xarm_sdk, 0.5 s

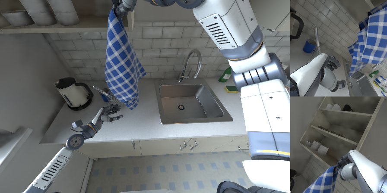R 492 57 1513, 51 51 -70, 65 31 70, 0, tips 15 47 121, 18 59 125, 4 45 122, -12 48 122, -27 50 110. L 412 124 1107, 30 -92 -24, -95 -31 0, 45, tips 15 -17 125, 21 -77 125, 4 -77 125, -12 -78 122, -28 -80 109. Head -3 48. Camera 118 -4 1558, 66 -3 -75, -5 -100 0
right.set_servo_cartesian([491.7, 56.6, 1512.8, 134.9, -9.9, 125.4])
right.set_gripper_position(0)
right.move_thumb(14.6, 47.4, 121.4)
right.move_index(18.2, 59.2, 125.4)
right.move_middle(4.4, 44.6, 122.3)
right.move_ring(-12.5, 48.4, 122.1)
right.move_little(-27.1, 50.5, 109.5)
left.set_servo_cartesian([412.3, 123.6, 1107.0, 179.2, -76.1, -70.9])
left.set_gripper_position(399)
left.move_thumb(14.9, -17.0, 124.6)
left.move_index(21.1, -77.1, 125.4)
left.move_middle(4.0, -77.0, 125.5)
left.move_ring(-12.5, -77.7, 121.5)
left.move_little(-27.8, -79.8, 109.3)
head.move(-2.7, 48.5)

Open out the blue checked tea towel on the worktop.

right.set_servo_cartesian([491.6, 56.5, 1513.0, 134.9, -9.9, 125.4])
right.move_thumb(20.6, 78.2, 101.6)
right.move_index(19.9, 35.3, 114.8)
right.move_middle(4.9, 39.1, 119.0)
right.move_ring(-12.5, 48.3, 122.1)
right.move_little(-27.1, 50.0, 109.4)
left.set_servo_cartesian([421.0, 93.3, 1111.0, 180.6, -77.6, -75.3])
left.set_gripper_position(333)
left.move_thumb(14.9, -19.2, 124.6)
left.move_index(21.1, -74.6, 125.4)
left.move_middle(4.0, -75.0, 125.5)
left.move_ring(-12.5, -74.7, 121.5)
left.move_little(-27.8, -76.8, 109.3)
